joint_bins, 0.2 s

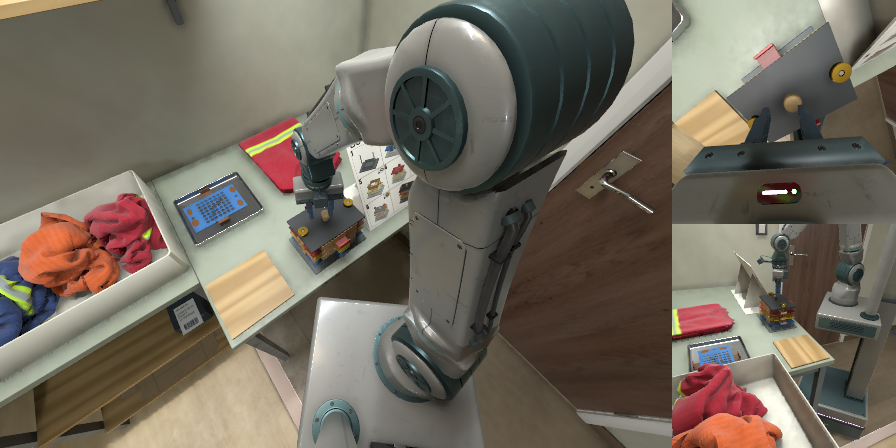R joints -46 13 -9 124 3 44 19, 368 235 166, 0 0 -100, 26 -97 0, 39. Torso joints 505. Base. Head 6 57. Camera -7 157 703, 54 5 -84, 10 -100 0

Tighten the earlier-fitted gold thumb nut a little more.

145 130 128 124 129 130 87 91 128 128 128 128 128 128
